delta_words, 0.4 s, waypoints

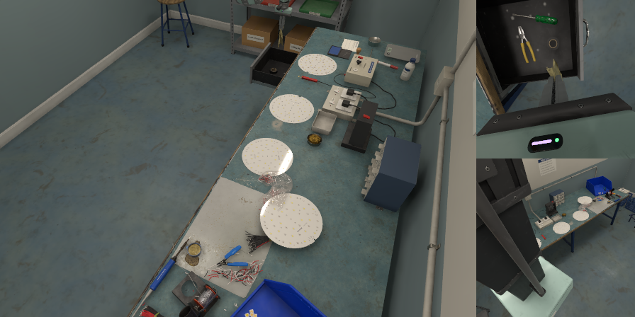R 308 1122 2205, -1 100 0, -94 -1 34, 3. Base. Camera 1939, 0 76 65, 100 0 0

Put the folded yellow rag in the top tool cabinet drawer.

R left 51 down 144 away 32 cw 5 tipright 1 close 2 B500500500
